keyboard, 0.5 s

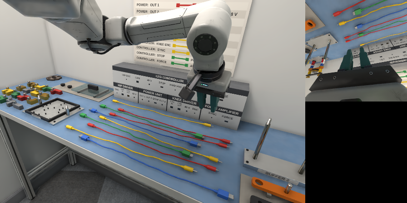R 173 221 448, 27 88 39, -82 0 57, 24. Base. Camera 407, 2 44 90, 100 -4 0

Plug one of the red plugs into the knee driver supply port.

> d22 f21 w13 e14
